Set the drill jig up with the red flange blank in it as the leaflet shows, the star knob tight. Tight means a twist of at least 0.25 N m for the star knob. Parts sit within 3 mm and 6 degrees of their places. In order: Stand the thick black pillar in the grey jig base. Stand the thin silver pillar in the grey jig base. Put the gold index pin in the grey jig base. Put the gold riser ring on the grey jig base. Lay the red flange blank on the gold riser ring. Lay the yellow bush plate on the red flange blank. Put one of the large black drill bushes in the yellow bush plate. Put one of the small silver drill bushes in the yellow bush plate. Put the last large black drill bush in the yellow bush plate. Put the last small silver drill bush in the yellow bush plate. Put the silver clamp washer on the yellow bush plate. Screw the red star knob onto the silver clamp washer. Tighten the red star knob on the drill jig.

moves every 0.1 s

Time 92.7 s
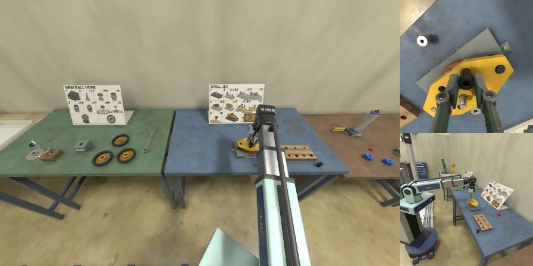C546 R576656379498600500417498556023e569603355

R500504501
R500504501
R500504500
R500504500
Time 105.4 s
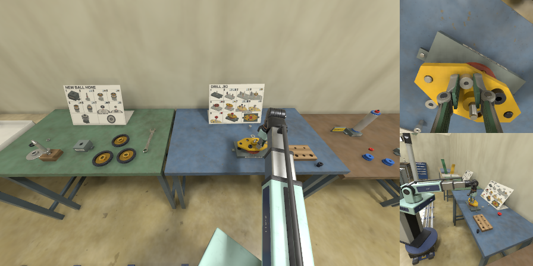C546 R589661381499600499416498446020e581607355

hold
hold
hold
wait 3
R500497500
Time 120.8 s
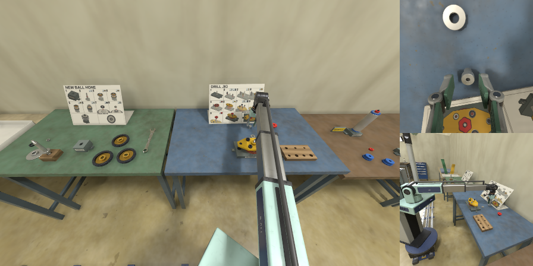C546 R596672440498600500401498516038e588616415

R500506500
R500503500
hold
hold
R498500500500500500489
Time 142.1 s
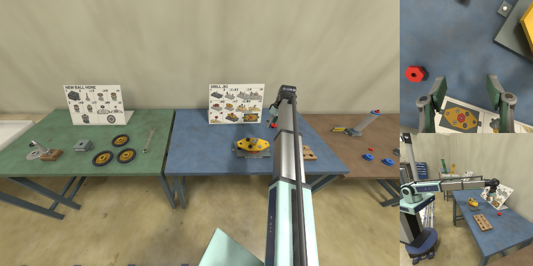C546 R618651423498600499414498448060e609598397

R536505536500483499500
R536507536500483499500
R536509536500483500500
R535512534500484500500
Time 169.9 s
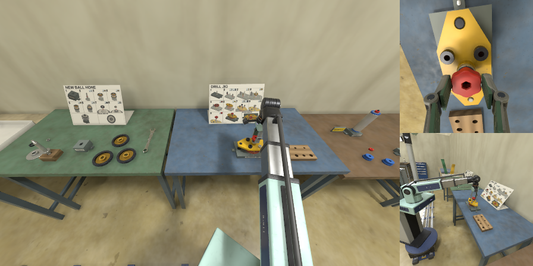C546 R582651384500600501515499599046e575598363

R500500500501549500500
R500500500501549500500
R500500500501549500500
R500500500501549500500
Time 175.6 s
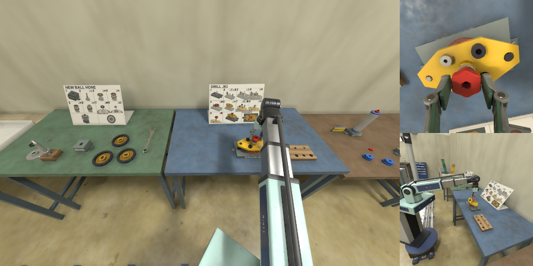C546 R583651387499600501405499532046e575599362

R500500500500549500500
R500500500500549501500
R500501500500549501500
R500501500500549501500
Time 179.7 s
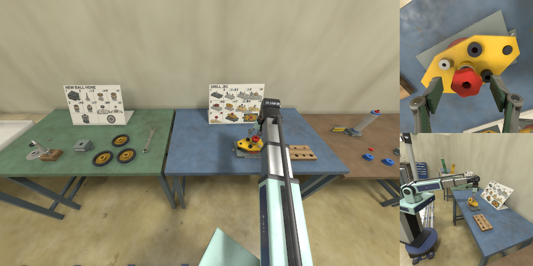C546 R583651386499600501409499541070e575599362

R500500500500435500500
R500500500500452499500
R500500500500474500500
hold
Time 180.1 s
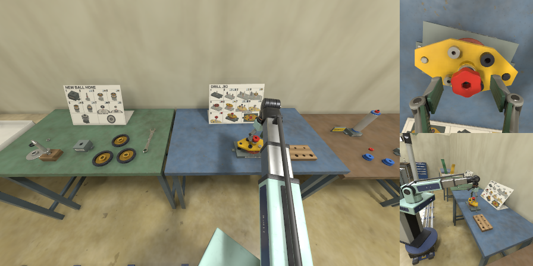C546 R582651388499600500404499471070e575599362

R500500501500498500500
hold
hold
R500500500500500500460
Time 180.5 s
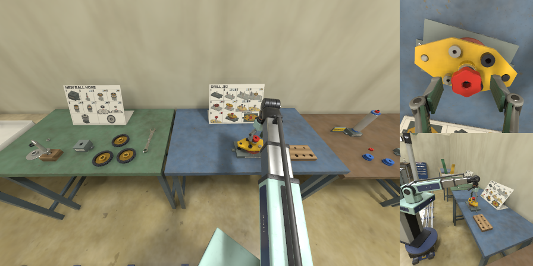C546 R582651388499600500405499469070e575599362

R500500500500500500460
R500500500500500500460
R500500500500500500460
R500500500500500500490
R500500500500500500490
R500500500500500500490
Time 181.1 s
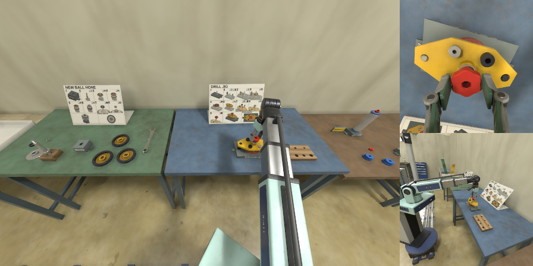C546 R582651388499600500405499469046e575599362

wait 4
R500500500500506500500
R500500500500522500500
R500500500500537500500
R500500500500546500500
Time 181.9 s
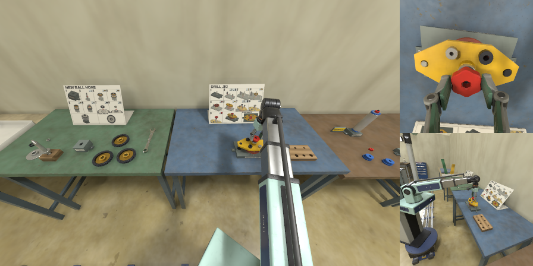C546 R583651388499600500400499490046e575599362

R500500500500548500500
R500500500500549500500
R500500500500549500500
R500500500500549500500
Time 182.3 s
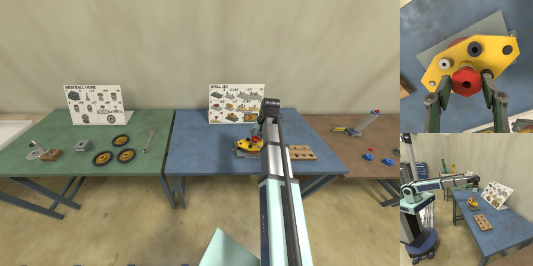C546 R583651386499600501412499547046e575599362

R500500500500549500500
R500500500500549500500
R500500500500549500500
R500500500500549500500
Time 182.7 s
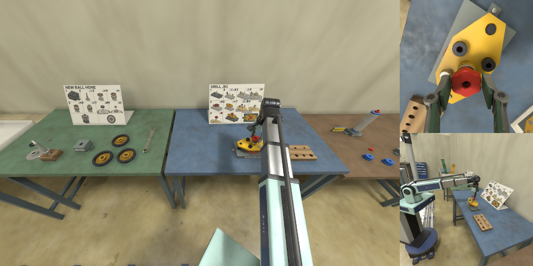C546 R583651385500600501454499589046e575599363

R500500500500549500500
R500501500501549500500
R500501500501549500500
R500501500501549500500
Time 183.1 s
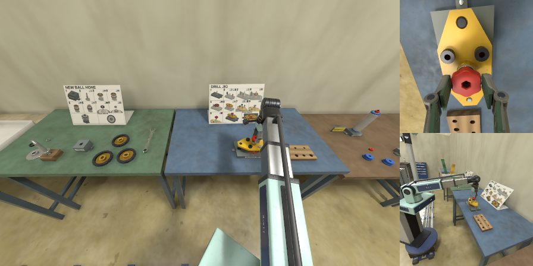C546 R582651384500600501512499599046e575599363

R500500500501549500500
R500500500501549500500
R500500500501549500500
R500500500501549500500
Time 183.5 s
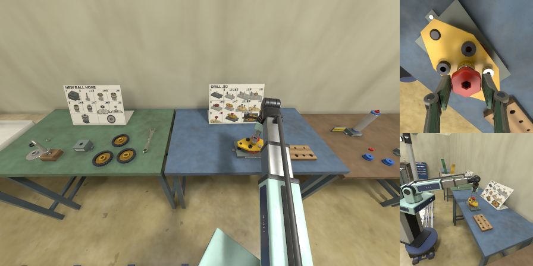C546 R580651384501600500565499576046e575599363

R500500500501549500500
R500500500501543500500
R500500500501528500500
hold
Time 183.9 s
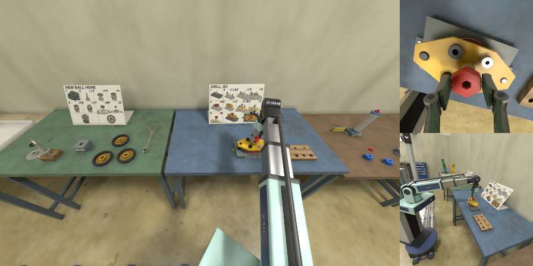C546 R579651384501600501594499534046e576599362

hold
hold
hold
R500500500500500500524
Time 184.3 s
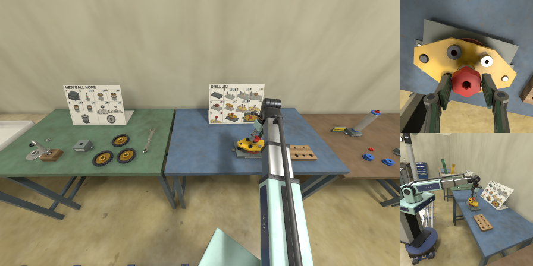C546 R579651384501600501595499531046e576599362

hold
hold
hold
hold
hold
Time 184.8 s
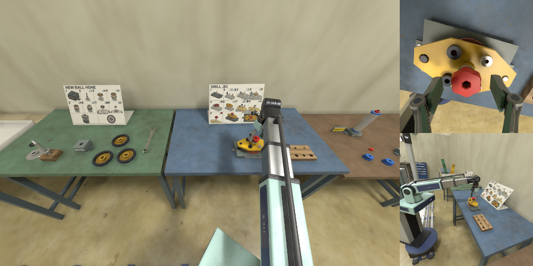C546 R579651384501600501595499531070e576599362

R500500500500492500500
R500500500500471500500
R500500500500450500500
R500500500500438500500
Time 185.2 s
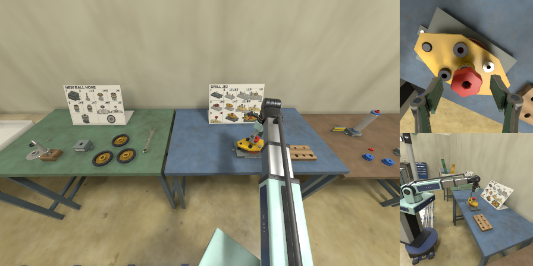C546 R580651384500600501582499557070e576599362

R499500500500434500500
R499500500500433500500
R500500500500433499500
R500500500500433499500
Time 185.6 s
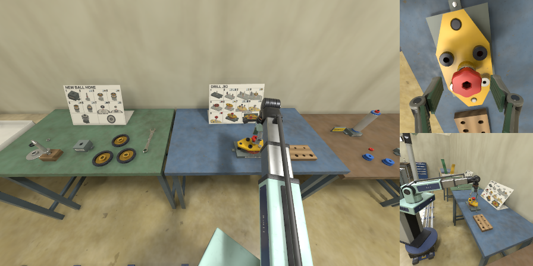C546 R582651384500600501506499600070e575599363

R500500500500433500500
R500500501500433500500
R500500501500433500500
R500500500500433499500
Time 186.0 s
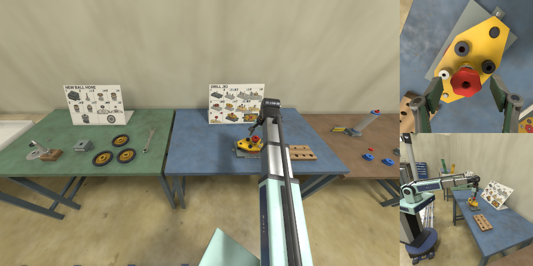C546 R583651386499600501431499573070e575599362

R500500500500433499500
R501500500500433500500
R501500500499433500500
R500500500500436500500
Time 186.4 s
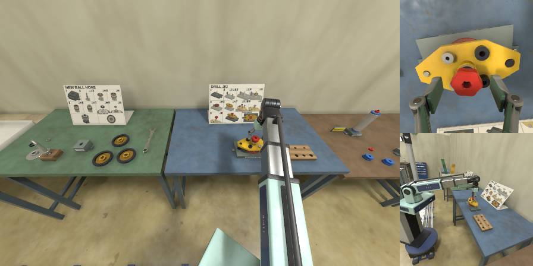C546 R583651387499600500400499500070e575599362

R499500500500454499500
R500500500500475500500
hold
hold
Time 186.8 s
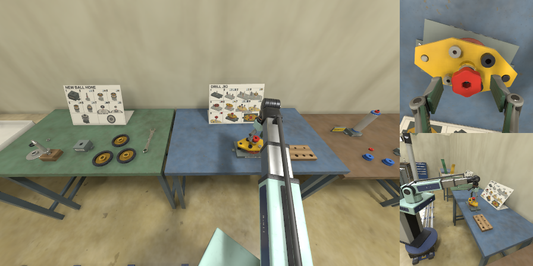C546 R582651388499600500405499469070e575599362

hold
hold
R500500500500501500460
R500500500500500500460
R500500500500500500460
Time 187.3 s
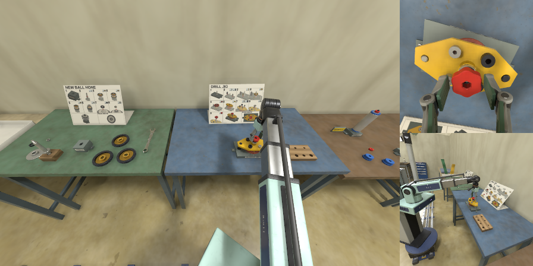C546 R582651388499600500405499469047e575599362

R500500500500500500460
R500500501500500499490
R500500501500500499490
R500500500500500500490
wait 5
R500500500500508500500
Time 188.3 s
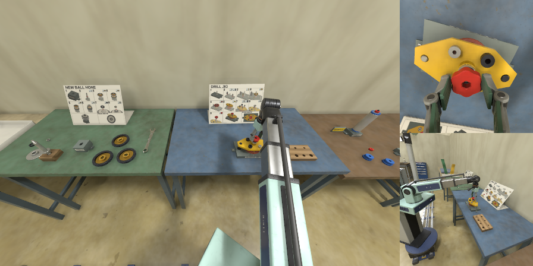C546 R582651388499600500405499469046e575599362

R500500500500523500500
R500500500500538500500
R500500500500546500500
R500500500500548500500
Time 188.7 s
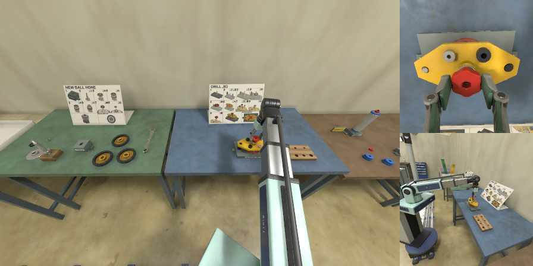C546 R583651387499600500400499498046e575599362

R500500500500549500500
R500500500500549500500
R500500500500549500500
R500500500500549500500
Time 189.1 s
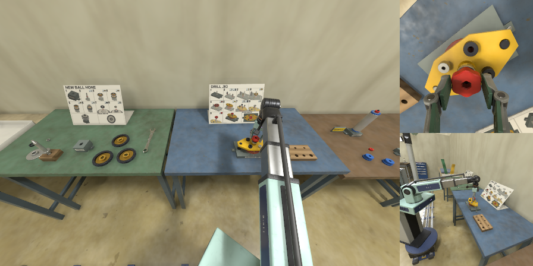C546 R583651386499600500421499561046e575599362

R500500500500549500500
R500500500500549500500
R500500500500549500500
R500500500500549500500
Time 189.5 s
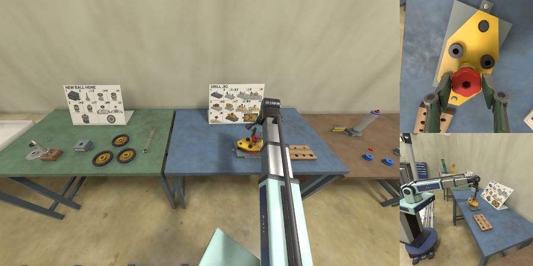C546 R583651385500600501468499595046e575599363

R500500500500549500500
R500500500500549500500
R500500500500549500500
R500500500500549500500
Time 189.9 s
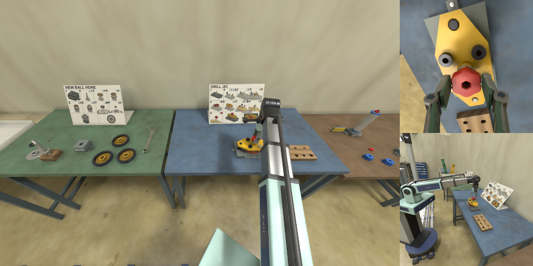C546 R581651384500600501527499596046e575599363

R500500500500549500500
R500500500500549500500
R500500500500550500500
R500501500500550500500
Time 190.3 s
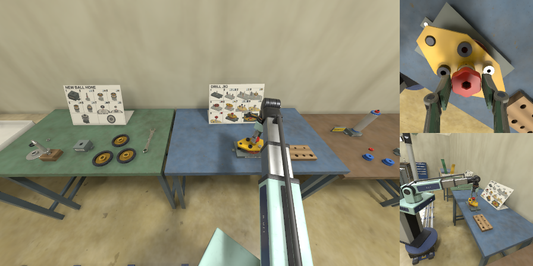C546 R580651384501600501577499564046e575599363

R500500500500542500500
R500500500500526500500
hold
hold
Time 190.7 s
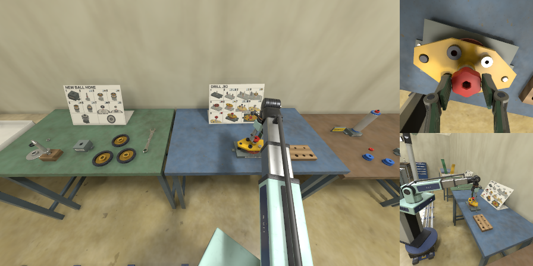C546 R579651384501600500595499531046e575599363

hold
hold
R500500500500500500524
hold
hold
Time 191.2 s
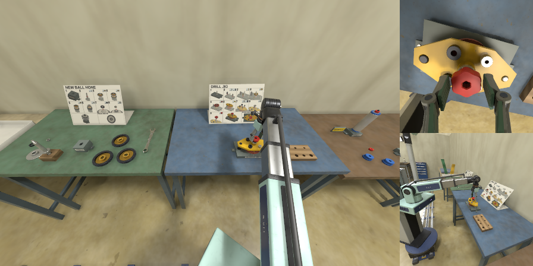C546 R579651384501600500595499531059e575599363

hold
hold
hold
hold
R500500500500490500500
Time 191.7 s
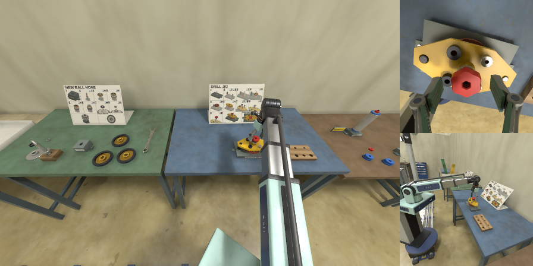C546 R579651384501600500595499531070e575599363

R500500500500468500500
R500500500500449500500
R500500500500437500500
R500500500500434500500
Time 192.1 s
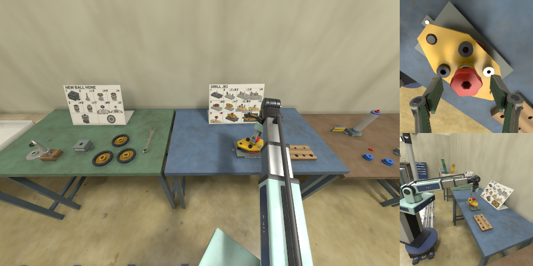C546 R580651384501600501569499573070e575599363

R500500500500433500500
R500500500500433499500
R500500500500433499500
R500500500500433500500
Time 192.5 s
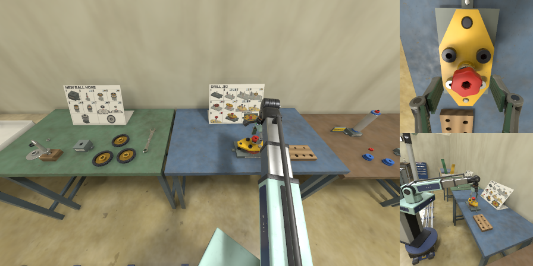C546 R582651384500600501484499599070e575599363

R500500500500433500500
R500500500500433500500
R500500500500433499500
R500500500500433499500
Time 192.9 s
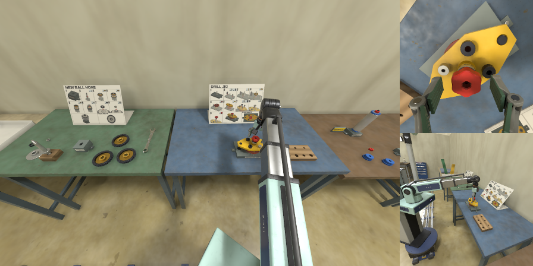C546 R583651386500600501417499556070e575599362

R500500500500433500500
R500500500500433500500
R501500500500437500500
R500500500500456499500
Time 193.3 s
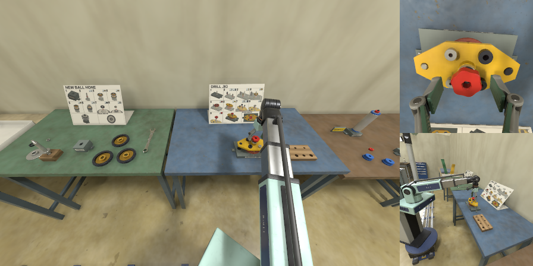C546 R583651388499600501402499481070e575599362

hold
R499500501500493500500
hold
hold
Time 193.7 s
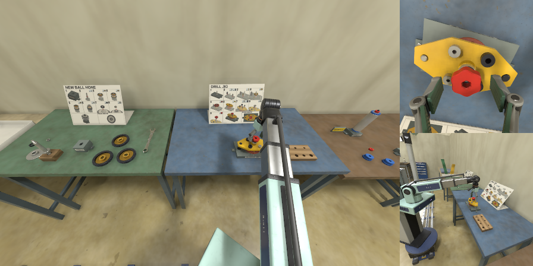C546 R582651388499600500405499469070e575599362

hold
R500500500500500500460
R500500500500500500460
R500500500500500500460
R500500500500500500460
R500500500500500500460
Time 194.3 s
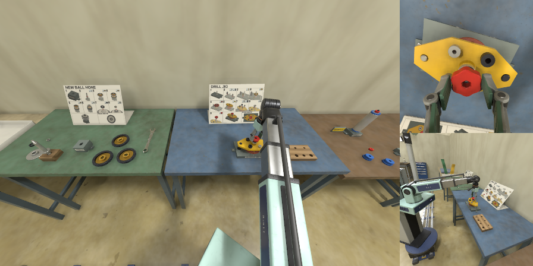C546 R582651388499600501405499469046e575599362

R500500500500500500490
R500500500500500500490
R500500500500500500490
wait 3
R500500500500509500500
R501500500500525500500
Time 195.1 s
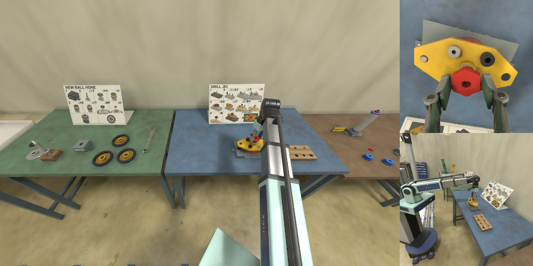C546 R582651388499600501403499475046e575599362

R501500500500539500500
R501500500500547500500
R501500500500549500500
R500500500500549500500
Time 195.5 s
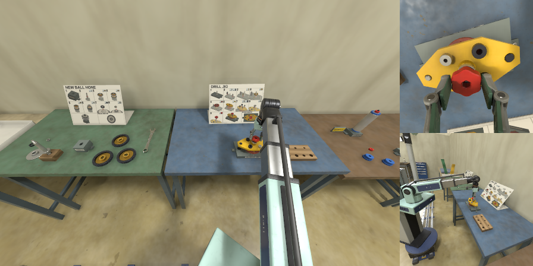C546 R583651387500600501404499530046e575599362

R500500500500549500500
R500500500500549500500
R500500500500549500500
R500500499500549500500
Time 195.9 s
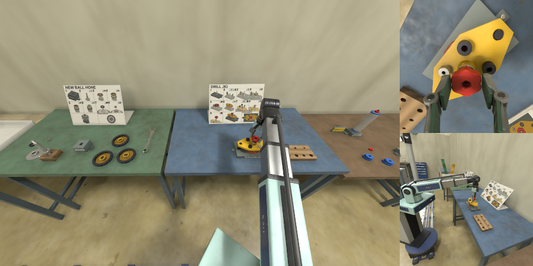C546 R583651386500600501432499573046e575599362

R500500499500549501500
R500500499500549501500
R500500499500549501500
R500500500500549500500
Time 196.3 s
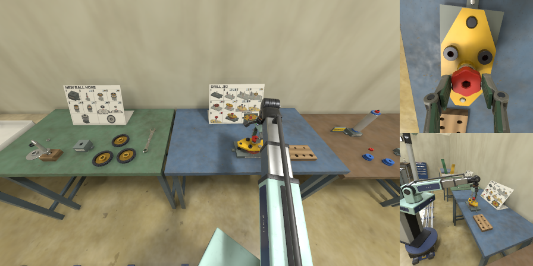C546 R582651384500600501492499600046e575599363

R500500500500549500500
R500500500500549500500
R500501500501549500500
R500501500501549500500
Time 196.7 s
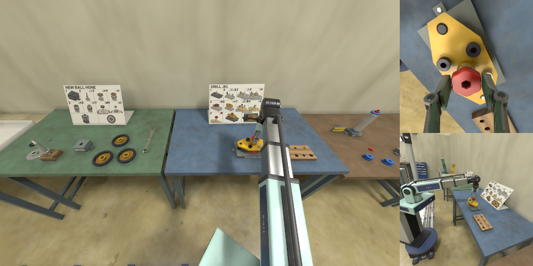C546 R581651384501600500550499587046e575599363

R500501500501549500500
R500500500501549500500
R500500500501549500500
R500500500500540500500
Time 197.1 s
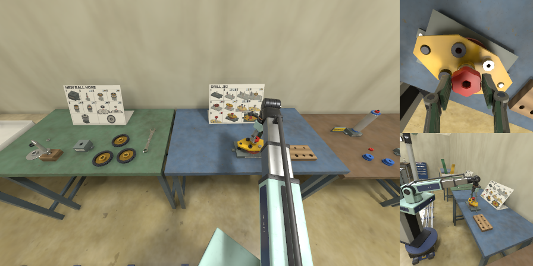C546 R579651384501600500590499544046e576599363

R500500500500524500500
R500500500500510500500
hold
hold
